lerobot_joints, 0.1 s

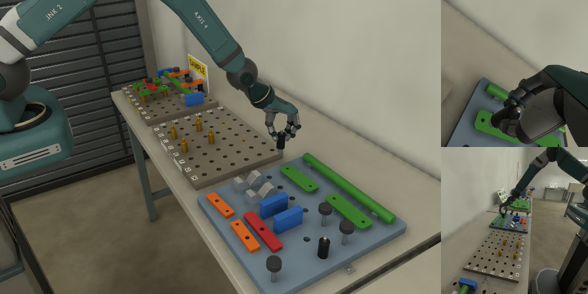R joints 19 49 97 -3 0, 653 -187 1009, 0 0 -100, 95 -33 0, 15, tips 15 32 123, 24 62 125, 6 62 124. Torso joints 814. Base. Camera 73 -815 1529, 43 72 -54, 83 -55 -6
{"j1.pos": 18.9, "j2.pos": 48.9, "j3.pos": 97.4, "j4.pos": -3.3, "j5.pos": 0.1, "grip.pos": 16, "thumb_x.pos": 14.8, "thumb_y.pos": 31.9, "thumb_z.pos": 123.4, "index_x.pos": 24.3, "index_y.pos": 62.4, "index_z.pos": 124.8, "middle_x.pos": 6.2, "middle_y.pos": 61.9, "middle_z.pos": 124.5, "t1.pos": 813.6, "forward.pos": 0.0, "left.pos": 0.0, "turn_left.pos": 0.0}

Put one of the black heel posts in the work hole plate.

{"j1.pos": 18.9, "j2.pos": 48.8, "j3.pos": 97.5, "j4.pos": -3.3, "j5.pos": 0.1, "grip.pos": 0, "thumb_x.pos": 16.8, "thumb_y.pos": 49.6, "thumb_z.pos": 116.9, "index_x.pos": 22.3, "index_y.pos": 52.5, "index_z.pos": 121.9, "middle_x.pos": 6.0, "middle_y.pos": 54.0, "middle_z.pos": 121.5, "t1.pos": 813.6, "forward.pos": 0.0, "left.pos": 0.0, "turn_left.pos": 6.8}
